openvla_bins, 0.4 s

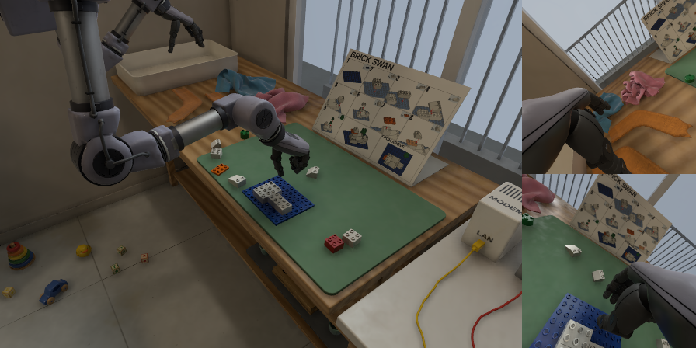R 72 -12 922, 1 79 61, 88 -29 38, 28, tips 14 26 124, 22 69 126, 5 68 126, -11 40 66, -27 38 59. L -266 -453 1231, 1 80 60, -82 35 -46, 96, tips 15 12 123, 26 -105 124, 5 -106 125, -16 -106 122, -40 -102 103. Base. Camera 631, -1 -80 -60

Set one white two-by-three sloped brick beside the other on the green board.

145 89 178 126 155 149 145 128 121 128 129 135 128 128 135 128 128 128 128 128 128 128 128 128 128 128 128 128 255 128 128 128 128 128 128 128 128 128 128 128 128 128 128 128 128 128 128
